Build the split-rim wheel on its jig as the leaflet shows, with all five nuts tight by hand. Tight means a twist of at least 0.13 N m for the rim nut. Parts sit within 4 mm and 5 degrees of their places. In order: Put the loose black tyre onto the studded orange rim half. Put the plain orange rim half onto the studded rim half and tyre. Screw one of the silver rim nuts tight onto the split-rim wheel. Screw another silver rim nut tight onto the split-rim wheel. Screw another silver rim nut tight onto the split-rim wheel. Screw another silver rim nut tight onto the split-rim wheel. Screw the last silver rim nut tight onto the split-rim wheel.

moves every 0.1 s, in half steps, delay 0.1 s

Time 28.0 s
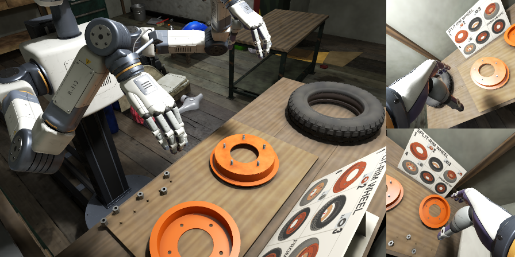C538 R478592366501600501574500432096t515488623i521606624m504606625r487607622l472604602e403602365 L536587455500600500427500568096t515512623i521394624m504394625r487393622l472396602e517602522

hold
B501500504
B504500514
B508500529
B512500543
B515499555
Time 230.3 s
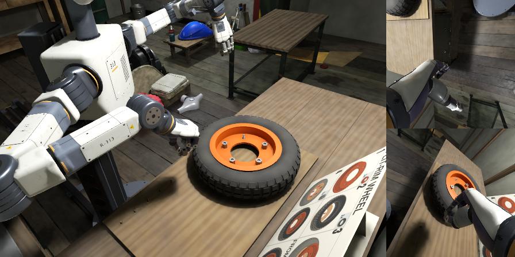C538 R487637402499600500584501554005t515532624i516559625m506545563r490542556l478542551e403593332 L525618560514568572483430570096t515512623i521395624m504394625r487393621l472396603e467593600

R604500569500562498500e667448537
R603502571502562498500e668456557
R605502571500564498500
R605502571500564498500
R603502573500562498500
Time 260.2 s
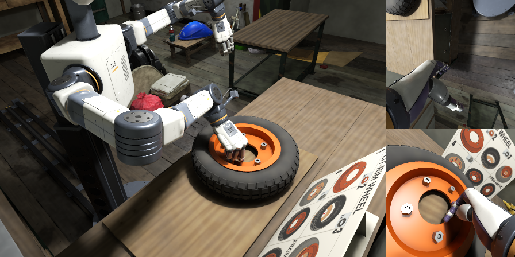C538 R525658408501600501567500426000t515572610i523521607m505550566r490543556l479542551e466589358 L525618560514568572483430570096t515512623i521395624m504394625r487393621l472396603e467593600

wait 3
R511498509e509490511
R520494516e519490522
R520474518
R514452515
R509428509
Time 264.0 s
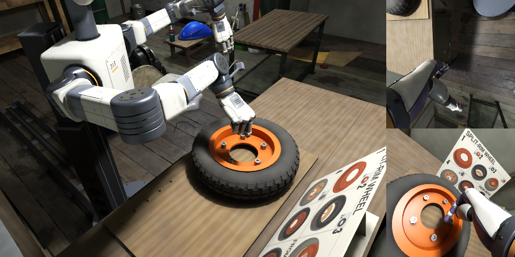C538 R530636413501600501567500426000t515571610i523521607m505550566r490543556l479542551e467577362 L525618560514568572483430570096t515512623i521395624m504394625r487393621l472396603e467593600

R474428483500486500500t498457517i492551521m501495505r501497503l500499503
R454432471500474500500t500427515i492578518m501496505r500498508l500499505
R441444460500468500500t501424511m501495508r500499505l500499504e423482438
R435458457500464500500t506445500i496555502r500500503
R433470455500462500500t503477495i500519495r500500502l500500502
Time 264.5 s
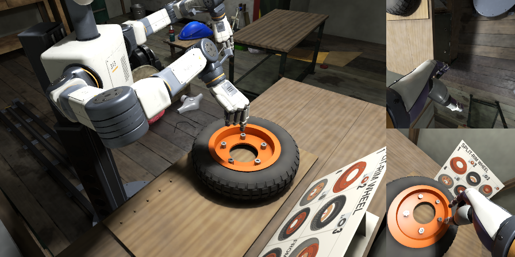C538 R522622408501600501577500437040t512511628i515586628m506545571r490540562l478540556e457573353 L525618560514568572483430570096t515512623i521395624m504394625r487393621l472396603e467593600

R433476455500462500500
R432478453500462500500t501496499i501505499r500500502
R432476453500462502500r500500502l500500501
R435476455500464502500
R439480459500466500500l500499501
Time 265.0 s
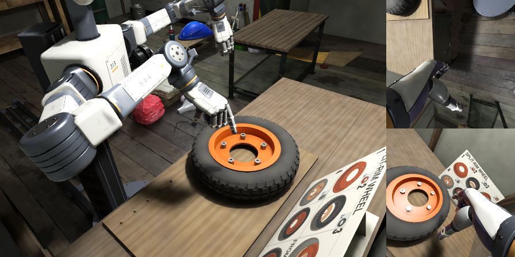C538 R504614396501600501595500468071t515488623i515606624m506543574r490540565l478540558e428579336 L525618560514568572483430570096t515512623i521395624m504394625r487393621l472396603e467593600

R450484465500472500500
R461486474500478500500
R478490486500488502500l501499501
hold
hold
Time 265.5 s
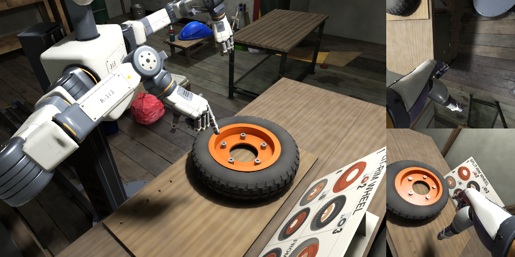C538 R494611390501600501599499486072t515488623i515605624m506543574r490540566l478539559e415584333 L525618560514568572483430570096t515512623i521395624m504394625r487393621l472396603e467593600

R502500500500500500500
hold
hold
hold
hold
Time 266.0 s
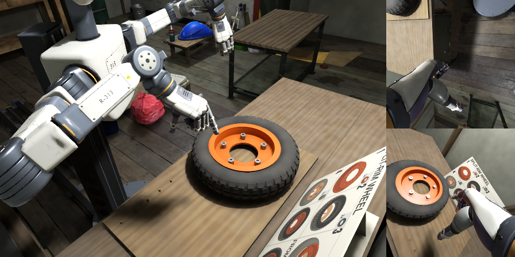C538 R494611389500600501599500486072t515488623i515605624m506543574r490540566l479539560e415584333 L525618560514568572483430570096t515512623i521395624m504394625r487393621l472396603e467593600

hold
hold
hold
hold
hold
